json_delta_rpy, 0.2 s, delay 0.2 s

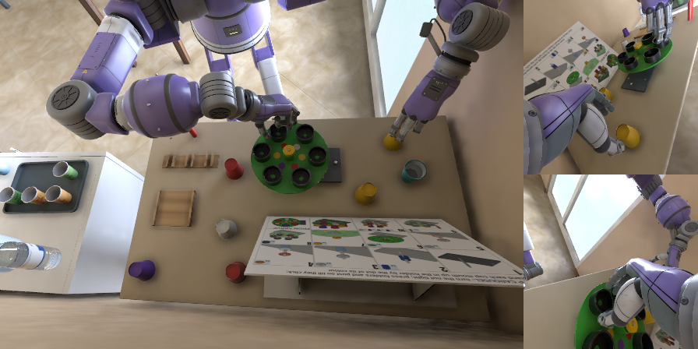R 408 56 98, 17 7 -98, -33 94 1, 46, tips 15 13 125, 25 75 126, 5 73 125, -11 43 56. L 482 349 101, 0 0 -100, -65 76 0, 60, tips 15 -9 124, 24 -84 126, 6 -85 125, -10 -40 66. Camera 782 16 721, -39 -4 -92, 20 97 -13

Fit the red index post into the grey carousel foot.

{"right": {"position": {"x": -18.9, "y": -43.2, "z": 4.8}, "rotation": {"roll": -0.2, "pitch": 1.3, "yaw": 1.7}, "grip": 0.62, "thumb": {"thumb_x": 0.9, "thumb_y": 1.6, "thumb_z": 0.0}, "ring": {"ring_x": -0.7, "ring_y": 0.5, "ring_z": 3.2}}}
